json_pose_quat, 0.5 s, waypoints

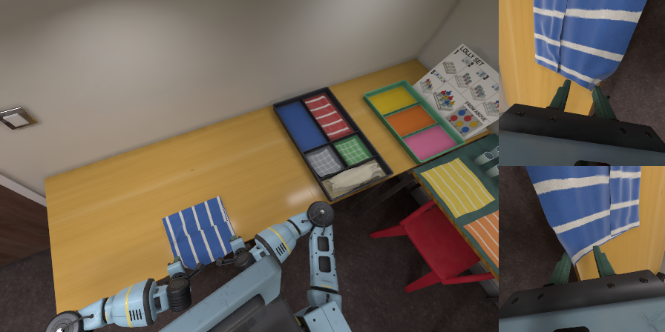R 437 -116 850, 56 -1 -83, 83 0 56, 42. L 444 115 871, 56 0 -83, -83 0 -56, 42. Base. Camera 242 -43 1943, 41 -22 -89, -41 -91 4
{"right": {"position": [0.437, -0.116, 0.850], "rotation": [0.209, 0.676, 0.676, 0.205], "gripper": 0.042}, "left": {"position": [0.444, 0.115, 0.871], "rotation": [0.206, -0.676, 0.677, -0.208], "gripper": 0.042}, "base": [0.000, 0.000, 0.000]}

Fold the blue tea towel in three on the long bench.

{"right": {"rotation": [0.209, 0.677, 0.676, 0.204]}, "left": {"position": [0.452, 0.114, 0.864], "rotation": [0.209, -0.675, 0.677, -0.205], "gripper": 0.039}}
